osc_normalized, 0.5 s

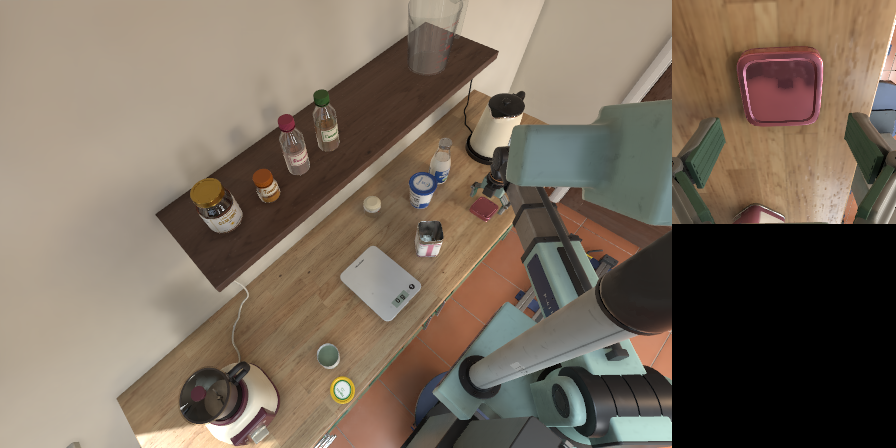R 480 444 55, -1 0 -100, -1 -100 0, 96. Base. Camera -282 266 1060, 30 43 -85, 71 -70 -10

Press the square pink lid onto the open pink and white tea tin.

[0.009, 0.001, -0.028, 0.000, 0.000, 0.000, -1.00, 0.000, 0.000, 0.000]
